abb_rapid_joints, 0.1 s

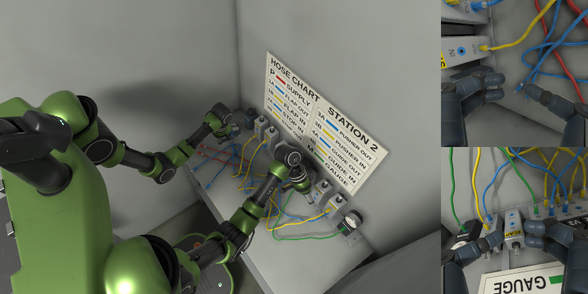R joints -17 27 86 -44 -113 -76, 635 -137 212, 24 0 -97, 17 99 4, 24, tips 0 -21 130, 12 20 130, -12 20 131. L joints 9 14 89 -6 -113 -15, 593 303 108, 48 0 -88, -87 9 -48, 24, tips 0 21 130, 12 -20 131, -12 -20 131. Torso joints 732. Base. Camera 212 -380 1277, 22 48 -85, 83 -54 -10
T_ROB_R: MoveAbsJ [-16.8,26.6,86.2,-43.5,-113.3,-75.9], vmax, fine, tool0;
T_ROB_R: g_MoveTo 24.1;
T_ROB_R: Set_thumb [0.0,-21.3,129.6];
T_ROB_R: Set_index [11.5,20.0,130.3];
T_ROB_R: Set_middle [-11.5,19.8,130.6];
T_ROB_L: MoveAbsJ [9.0,14.0,89.0,-5.7,-113.2,-15.0], vmax, fine, tool0;
T_ROB_L: g_MoveTo 23.6;
T_ROB_L: Set_thumb [0.0,20.9,129.5];
T_ROB_L: Set_index [11.5,-19.9,130.6];
T_ROB_L: Set_middle [-11.5,-19.8,130.8];
Set_torso [731.7];
Set_base [0.0,0.0,0.0];

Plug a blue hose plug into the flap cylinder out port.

T_ROB_R: g_MoveTo 24.3;
T_ROB_R: Set_thumb [0.0,-20.7,129.5];
T_ROB_R: Set_index [11.5,20.2,130.3];
T_ROB_R: Set_middle [-11.5,19.1,130.4];
T_ROB_L: MoveAbsJ [8.5,18.0,79.9,-0.3,-112.4,-5.8], vmax, fine, tool0;
T_ROB_L: g_MoveTo 23.9;
T_ROB_L: Set_thumb [0.0,20.9,129.4];
T_ROB_L: Set_index [11.5,-19.5,130.5];
T_ROB_L: Set_middle [-11.5,-19.7,130.7];
